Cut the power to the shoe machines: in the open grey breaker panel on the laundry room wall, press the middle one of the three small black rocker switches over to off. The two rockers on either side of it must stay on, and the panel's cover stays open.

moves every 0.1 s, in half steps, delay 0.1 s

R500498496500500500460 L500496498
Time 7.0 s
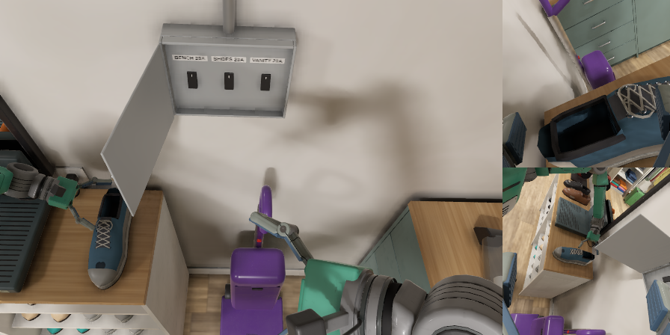C555 R501602282420549535515460591116e560622194 L404729374589545492483516403116e324642329

R499502510500504502460
R495508530499512506460
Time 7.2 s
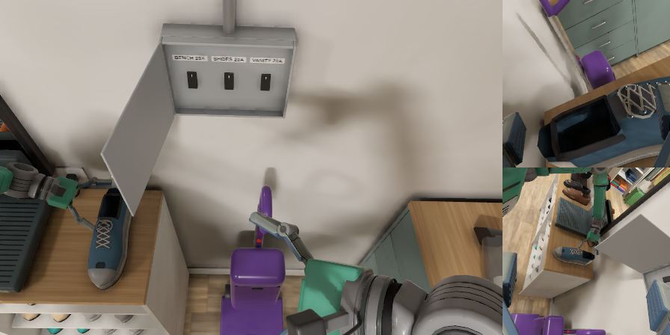C555 R501602282420549535515460591116e560622194 L404729374589545492483516403116e324642329

R490514549499522508500
R488518565501528510500
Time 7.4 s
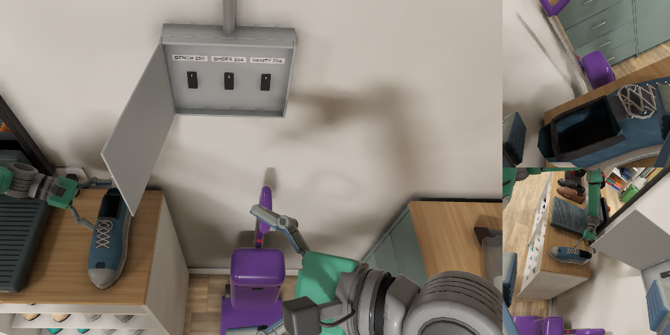C555 R500604289422547541524462589101e559622195 L404729374589545492483516403116e324642330

R487522575501532512460
R489524581500534514460
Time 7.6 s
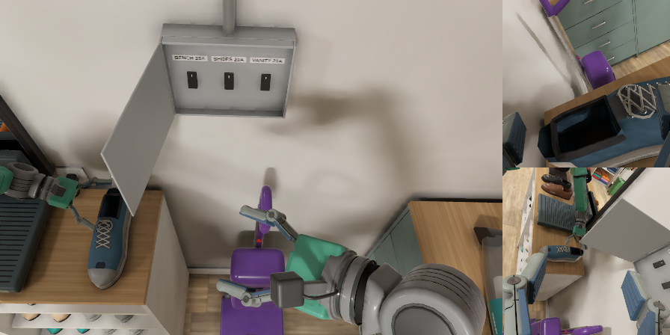C555 R499606295424544547532462587069e559622196 L404729374589545492483516403116e324642330

R488524583500536514460
R488526583500536514460e487488527
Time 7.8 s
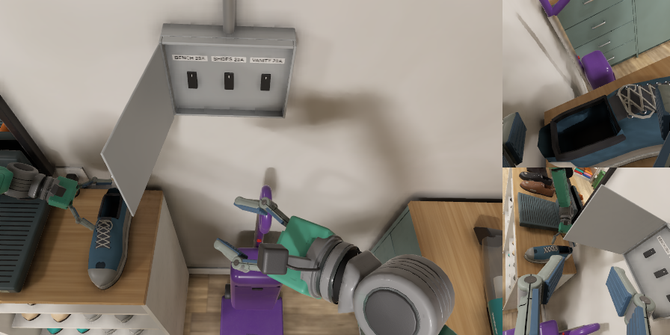C555 R498609304428541556544465582035e558620197 L404729374589545492483516403116e324642330

R488524583500536514477
R488526585500536516500
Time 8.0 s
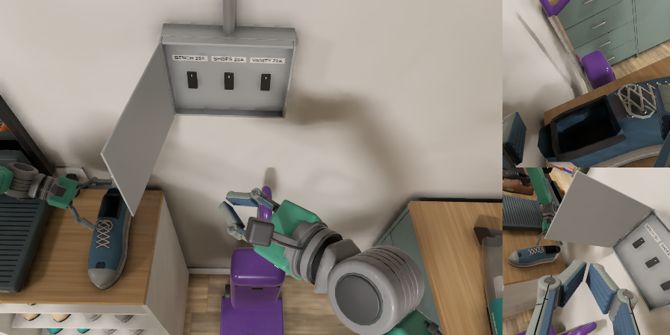C555 R496612313434538565556468576000e556619200 L404729374589545492483516403116e324642329

R490524583500536514500
R490524583500536514500
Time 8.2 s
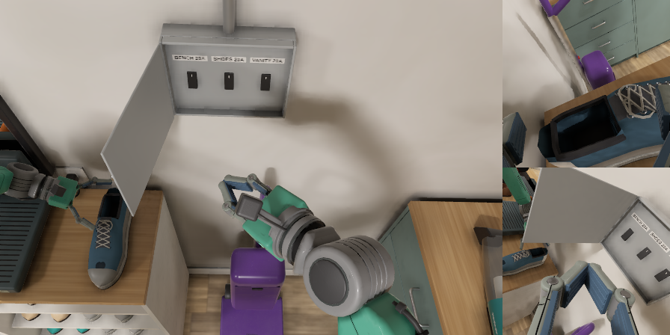C555 R495615323441534573567472568000e553616203 L404729374589545492483516403116e324642329

R490524583500536514500
R492526584500536514500
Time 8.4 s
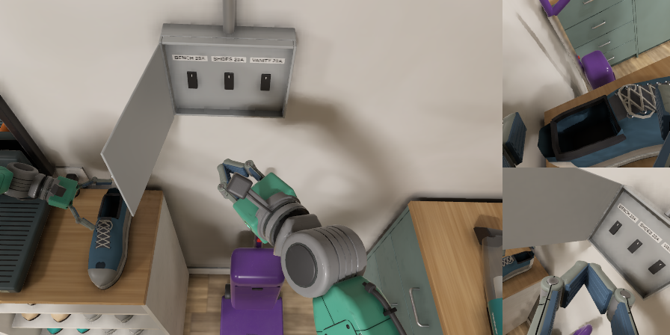C555 R494618332449532580577475559000e548612207 L404729374589545492483516403116e324642329

R494524584500538514500
R494524584500538514500
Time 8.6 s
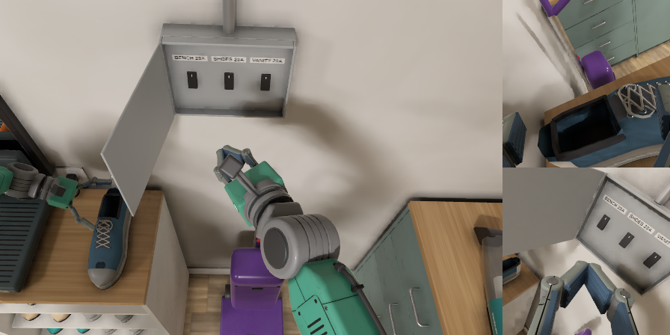C555 R493622344460529587587481546000e537605214 L404729374589545492483516403116e324642329

R495522582502536514500
R497524582500536514500
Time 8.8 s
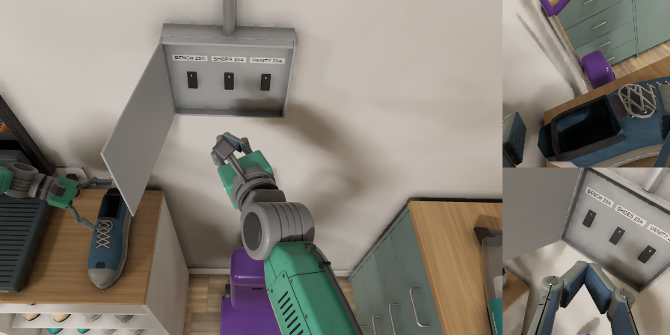C555 R492625353470527591593486535000e527601220 L404729374589545492483516403116e324642329

R498524582500536514500
R498524582500538514500
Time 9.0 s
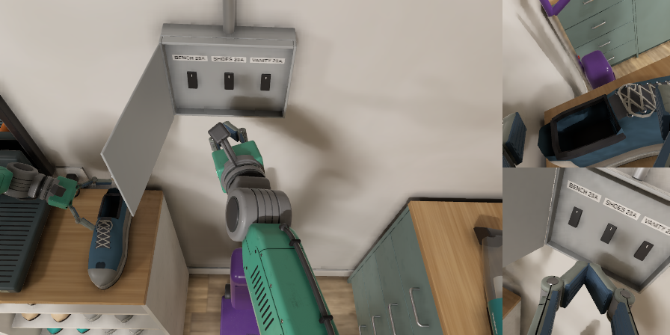C555 R492627360478527594596490526000e522600224 L404729374589545492483516403116e324642329

R501524577500536514500
R502520569501532512500 L500496496
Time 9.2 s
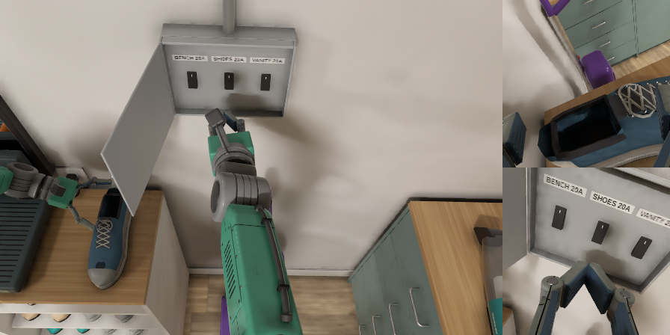C555 R492630369489527596599495513000e509599231 L404729374589545492483516403116e324642329

R502514553501522508500
R500508536502512504500
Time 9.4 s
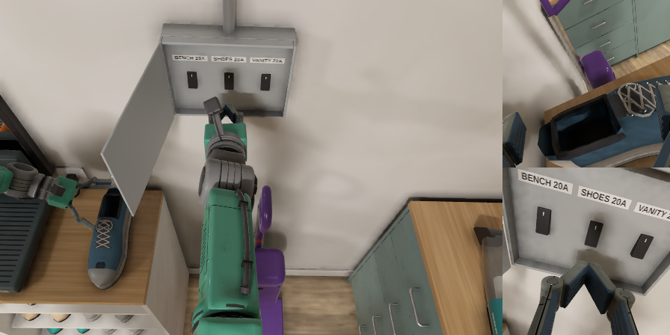C555 R492633377498527596600499503000e497601238 L404729374589545492483516403116e324642329

R504502519
hold
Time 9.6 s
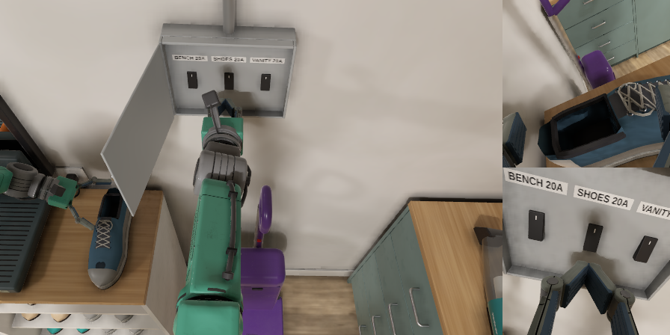C555 R491634381500526596600500500000e492603243 L404729374589545492483516403116e324642329

hold
hold
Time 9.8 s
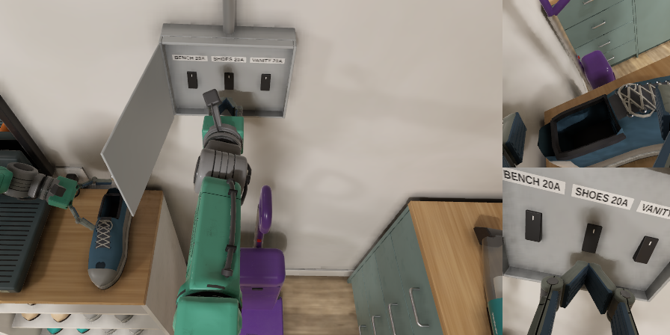C555 R492634381501526597600500499000e492604244 L404729374589545492483516403116e324642329

hold
R500498496
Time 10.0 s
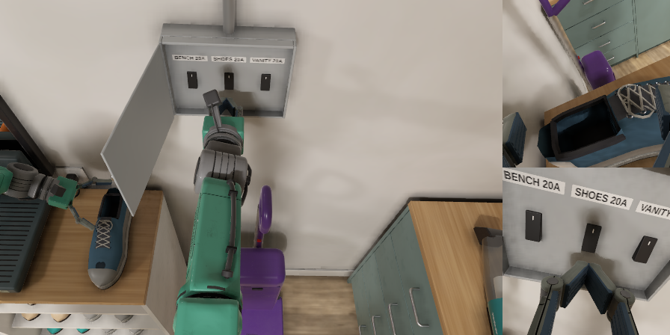C555 R492633381501526597600500499000e491604244 L404729374589545492483516403116e324642329

R500500500
R503504510
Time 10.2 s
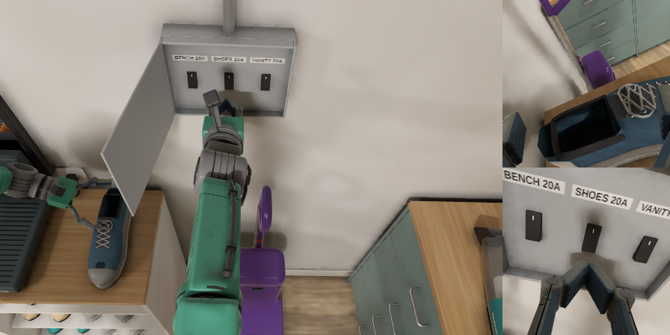C555 R492634381501526597600500499000e491604244 L404729374589545492483516403116e324642329

R503508523
R504512531
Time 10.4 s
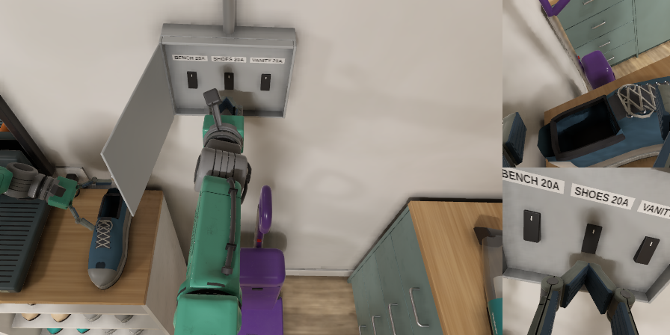C555 R492635384501526597600500499000e491606247 L404729374589545492483516403116e324642329

R504512533
R504510531
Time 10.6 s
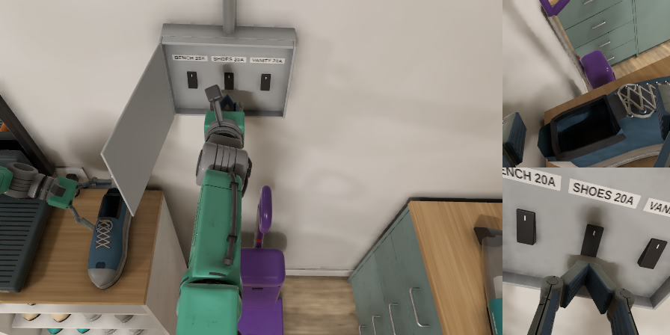C555 R492636387501526596600500499000e491608249 L404729374589545492483516403116e324642329

R503506527
R502504520
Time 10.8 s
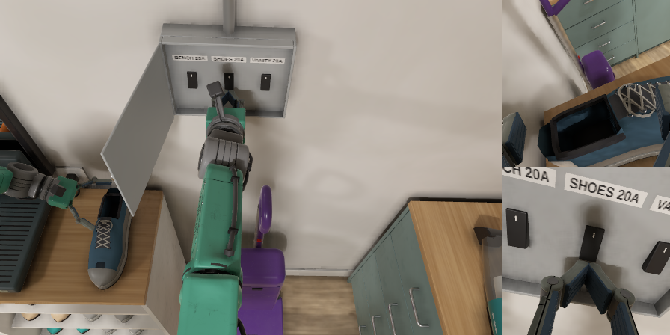C555 R493637391501526596600500499000e491611252 L404729374589545492483516403116e324642329

R502502516e485528528
R503502510
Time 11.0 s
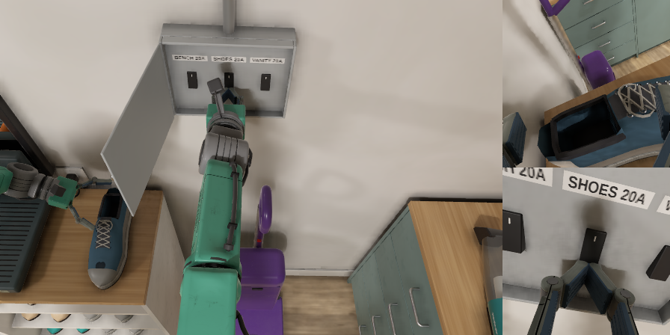C555 R493638394501527596600500499000e490614256 L404729374589545492483516403116e324642329

R499498508
hold
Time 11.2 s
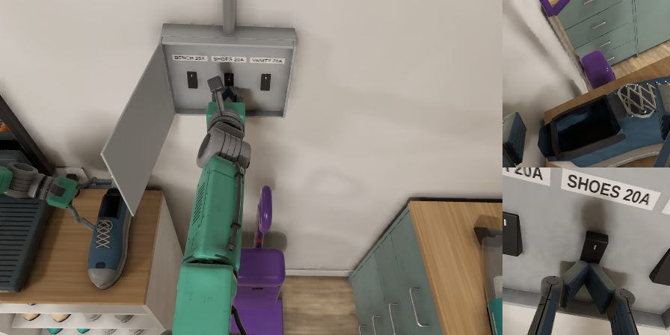C555 R493638395501526597600500499000e489615257 L404729374589545492483516403116e324642329

R502500502
hold
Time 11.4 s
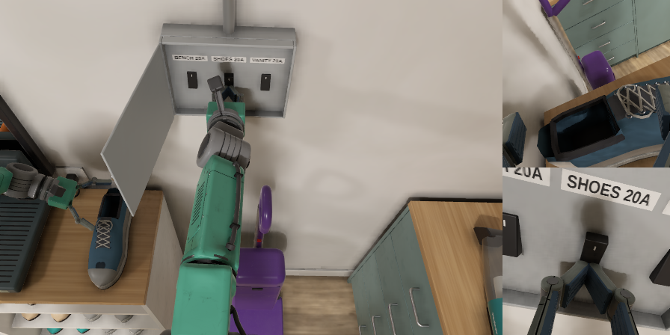C555 R493638395501526597600500499000e489615257 L404729374589545492483516403116e324642329

hold
R504494480
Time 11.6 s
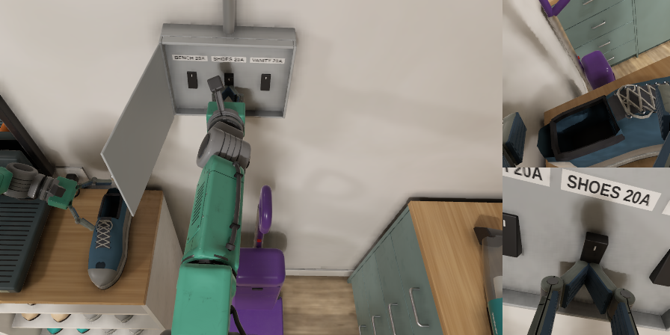C555 R493638395501526597600500499000e489616257 L404729374589545492483516403116e324642329

R503488456500500500540
R502478428500500500540
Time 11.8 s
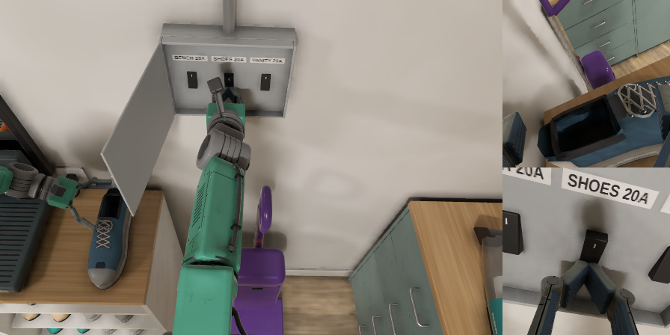C555 R493638392501526597600500499000e491612253 L404729374589545492483516403116e324642329

R499472407500500500540
R501470402500500500540
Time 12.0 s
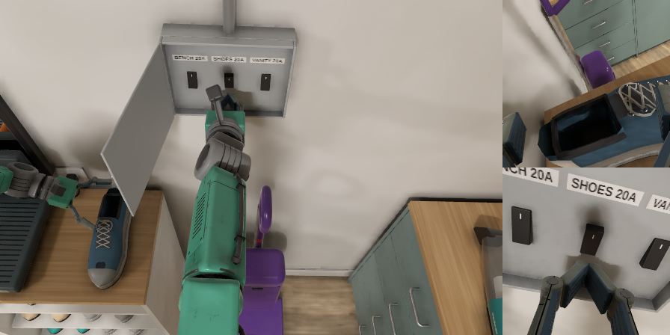C555 R492635382501525597600500499000e493605245 L404729374589545492483516403116e324642329

R503474408500500500540
R502480430498500500540
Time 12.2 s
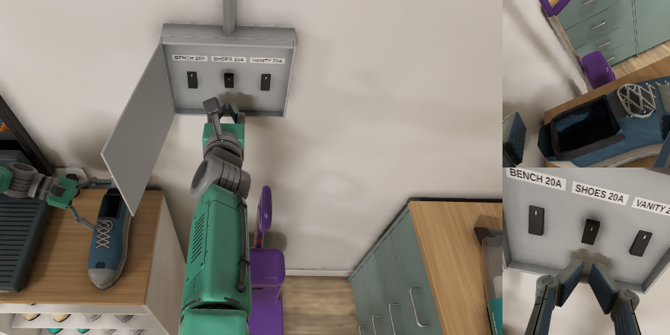C555 R493633373501525597600500499034e495599236 L404729374589545492483516403116e324642329

R502486452498500500540
R499492476498500502540
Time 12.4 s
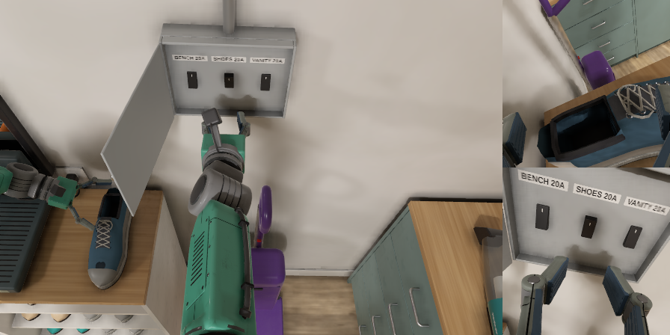C555 R493631367501526597600500499040e495597232 L404729374589545492483516403116e324642329

R499496492500500502540
R502498498500500500540
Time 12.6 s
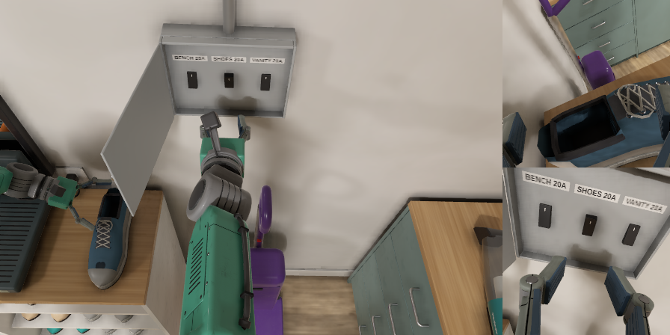C555 R492631367501526597600500499065e495596231 L404729374589545492483516403116e324642329

R502498496500500500540
R503496494500500500532
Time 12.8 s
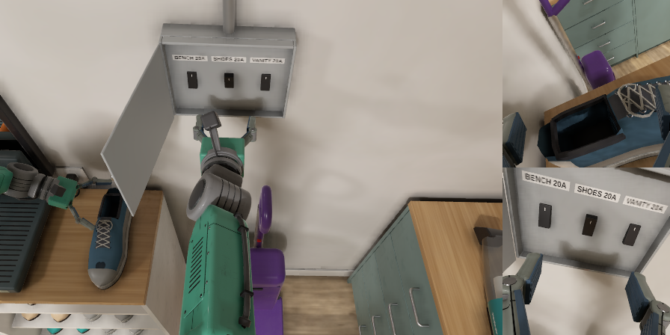C555 R492631367501526597600500499097e495596231 L404729374589545492483516403116e324642329

hold
hold
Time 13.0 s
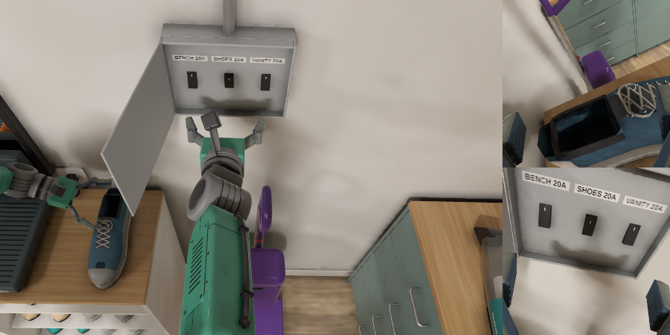C555 R492631366501526597600500499116e495596231 L404729374589545492483516403116e324642329

hold
hold
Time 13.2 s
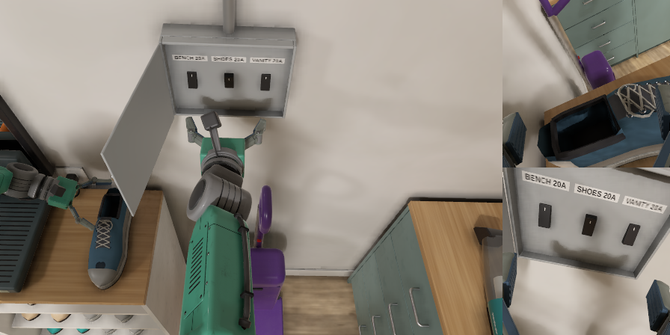C555 R493631367501526597600500499116e495596231 L404729374589545492483516403116e324642329

hold
R503496494
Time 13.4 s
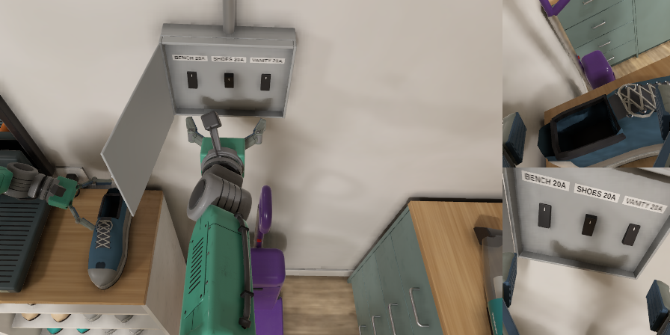C555 R493631367501526597600500499116e495596231 L404729374589545492483516403116e324642329

R503494492
hold
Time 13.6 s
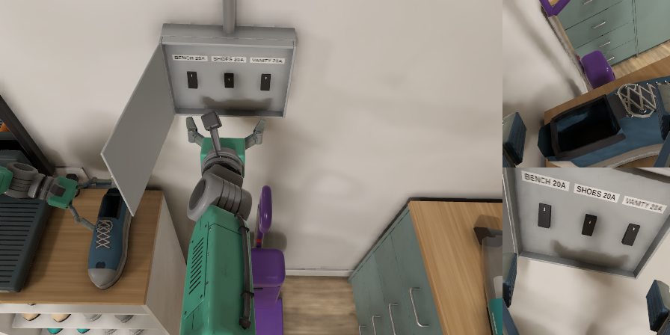C555 R493631366501526597600500499116e495596230 L404729374589545492483516403116e324642329

hold
hold
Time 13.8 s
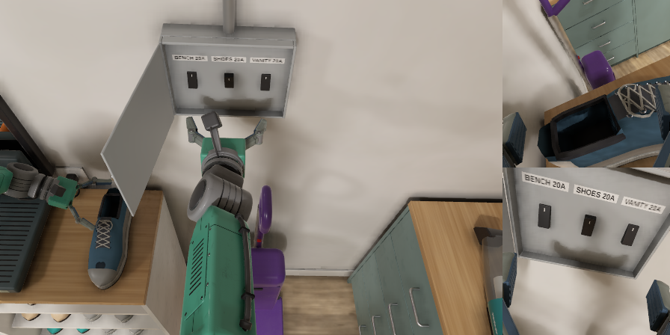C555 R493631366501526597600500499116e495596230 L404729374589545492483516403116e324642329

hold
hold
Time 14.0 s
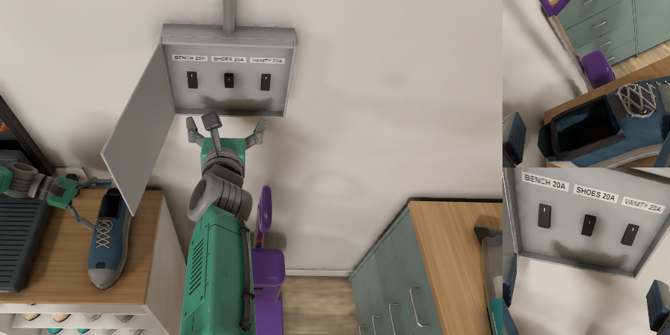C555 R493631366501526597600500499116e495596230 L404729374589545492483516403116e324642329

hold
hold
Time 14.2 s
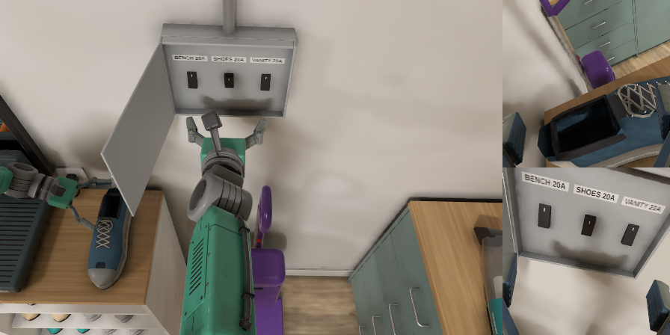C555 R493631366501526597600500499116e495596230 L404729374589545492483516403116e324642329

hold
hold
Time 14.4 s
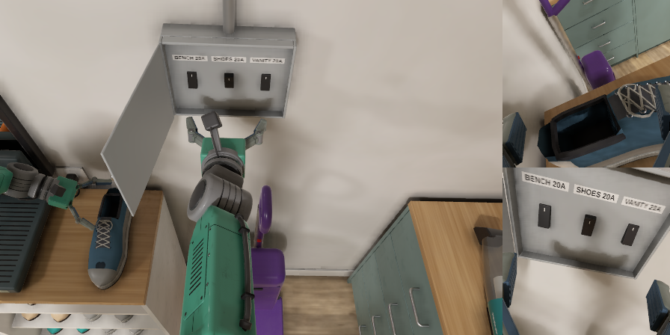C555 R493631366501526597600500499116e495596230 L404729374589545492483516403116e324642329

hold
hold
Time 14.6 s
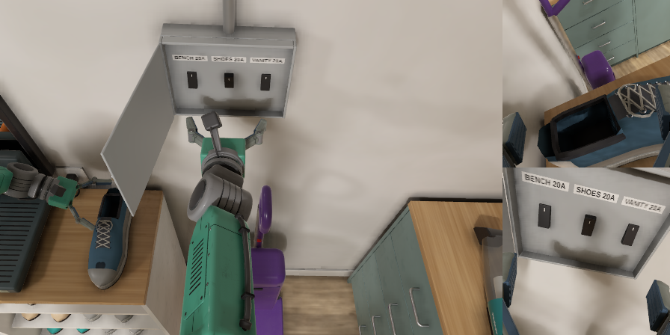C555 R493631366501526597600500499116e495596230 L404729374589545492483516403116e324642329

hold
hold
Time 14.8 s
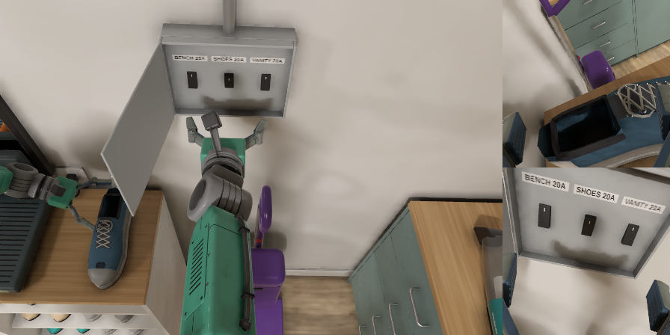C555 R493631366501526597600500499116e495596230 L404729374589545492483516403116e324642329

hold
hold
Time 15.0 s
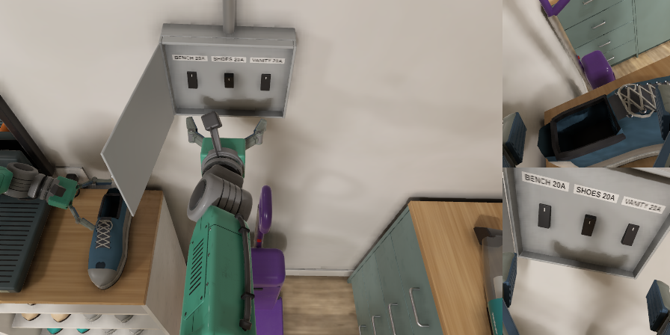C555 R493631366501526597600500499116e495596230 L404729374589545492483516403116e324642329

hold
hold
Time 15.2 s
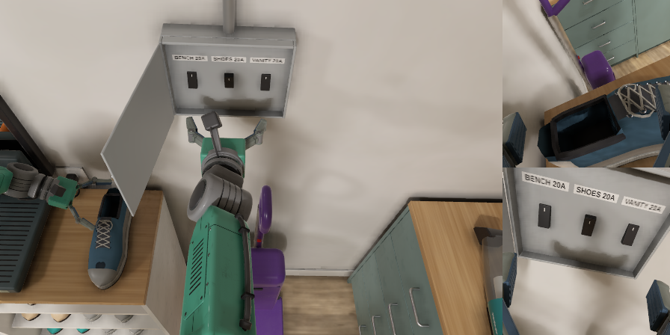C555 R493631366501526597600500499116e495596230 L404729374589545492483516403116e324642329

done
